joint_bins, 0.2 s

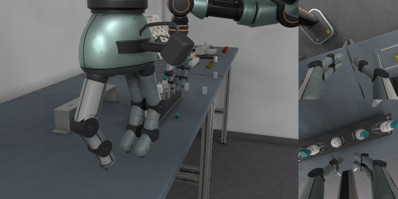R joints -15 13 113 11 -97 125, 337 -295 941, 1 -3 -100, -50 -87 2, 22, tips 0 -20 145, 12 19 147, -12 18 146. L joints 2 22 107 23 -108 -120, 421 334 1013, 0 0 -100, 60 80 0, 26, tips 0 22 146, 12 -21 146, -12 -21 147. Torso joints 925. Base. Camera 374 656 1164, 5 -96 -28, -100 -5 0

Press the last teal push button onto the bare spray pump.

126 93 117 98 139 125 45 128 128 128 128 128 128 128 128 128 128 128 128 128 128 128 53 128 128 128 128 128 128 128 128 128 128 128 128 128
